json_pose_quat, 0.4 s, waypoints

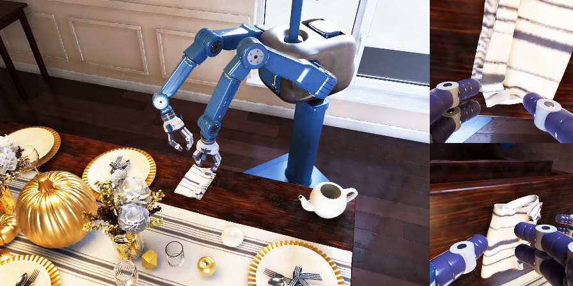R 609 4 104, -19 48 -86, -70 55 46, 24, tips 0 -21 145, 12 20 146, -12 20 146. L 556 117 68, 7 -5 -100, 74 -67 8, 40, tips 0 29 146, 12 -28 146, -12 -28 147. Camera 1003 1125 1220, -32 -66 -68, -89 46 -2
{"right": {"position": [0.609, 0.004, 0.104], "rotation": [0.012, -0.392, 0.880, 0.267], "gripper": 0.024, "thumb": [0.000, -0.021, 0.145], "index": [0.012, 0.020, 0.146], "middle": [-0.012, 0.020, 0.146]}, "left": {"position": [0.556, 0.117, 0.068], "rotation": [0.035, 0.912, 0.407, 0.021], "gripper": 0.040, "thumb": [0.000, 0.029, 0.146], "index": [0.012, -0.028, 0.146], "middle": [-0.012, -0.028, 0.147]}}

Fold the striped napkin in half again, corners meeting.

{"right": {"position": [0.610, 0.002, 0.104], "rotation": [0.013, -0.391, 0.880, 0.269], "gripper": 0.025, "thumb": [0.000, -0.022, 0.146]}, "left": {"position": [0.550, 0.117, 0.022], "rotation": [-0.026, 0.913, 0.407, -0.018]}}
